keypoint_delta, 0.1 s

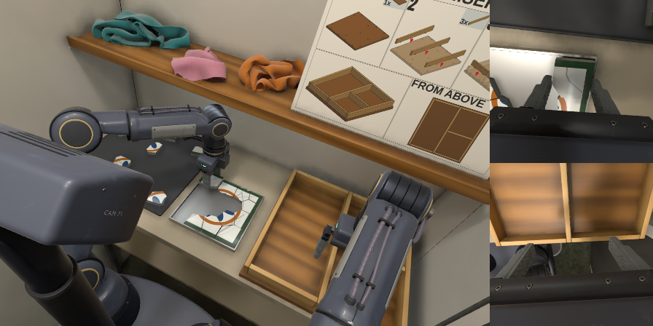R 274 544 278, 0 100 0, 91 0 -41, 110. L -23 682 609, 0 100 0, 43 0 90, 58. Base. Camera 717, 8 70 71, 99 -12 0

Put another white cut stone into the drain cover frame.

R500500500500500500500500500 L500501500499501497503501505
